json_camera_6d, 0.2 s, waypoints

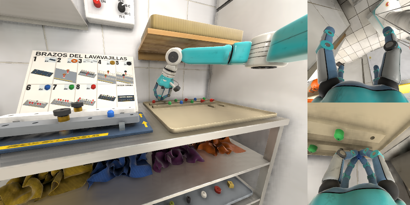R 33 -28 555, -26 79 55, -92 -38 11, 11, tips 0 -12 123, 12 0 123, 0 12 122, -12 0 123. L -404 31 -101, 0 98 20, 83 -11 55, 126, tips 0 73 123, 73 0 123, 0 -73 123, -73 0 123. Base. Head -34 12. Camera 136, 0 -98 -20
{"right": {"position": [0.033, -0.028, 0.555], "rotation": [-0.294, 0.480, -0.826, -0.918, -0.382, 0.105], "gripper": 0.011, "thumb": [0.000, -0.012, 0.123], "index": [0.012, 0.000, 0.123], "middle": [0.000, 0.012, 0.122], "ring": [-0.012, 0.000, 0.123]}, "left": {"position": [-0.404, 0.031, -0.101], "rotation": [-0.564, -0.162, 0.810, 0.826, -0.114, 0.552], "gripper": 0.126, "thumb": [0.000, 0.073, 0.123], "index": [0.073, 0.000, 0.123], "middle": [0.000, -0.073, 0.123], "ring": [-0.073, 0.000, 0.123]}, "base": [0.000, 0.000, 0.000], "head": [-0.599, 0.203]}

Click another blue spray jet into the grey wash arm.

{"right": {"position": [0.012, -0.024, 0.521], "rotation": [-0.208, 0.575, -0.791, -0.937, -0.350, -0.009], "gripper": 0.000, "thumb": [0.000, 0.000, 0.116], "index": [-0.007, 0.000, 0.110], "middle": [0.000, -0.006, 0.111], "ring": [0.006, 0.000, 0.112]}, "left": {"position": [-0.404, 0.031, -0.101], "rotation": [-0.564, -0.162, 0.810, 0.826, -0.114, 0.552], "gripper": 0.126, "thumb": [0.000, 0.073, 0.123], "index": [0.073, 0.000, 0.123], "middle": [0.000, -0.073, 0.123], "ring": [-0.073, 0.000, 0.123]}, "base": [0.000, 0.000, 0.000], "head": [-0.598, 0.203]}
